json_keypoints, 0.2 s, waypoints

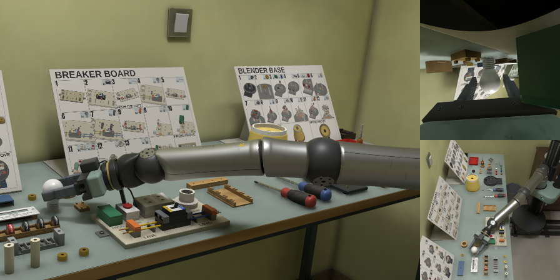R 986 44 52, 94 10 -32, -10 99 0, 60. Camera 601 1122 500, 5 -96 -27, -99 -7 9
{"arm": {"points": [873.1, 32.5, 90.2, 990.3, 4.6, 52.0, 982.1, 83.8, 52.0]}}

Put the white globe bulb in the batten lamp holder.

{"arm": {"points": [873.1, 32.7, 90.3, 990.2, 6.2, 52.1, 982.2, 82.5, 52.0]}}
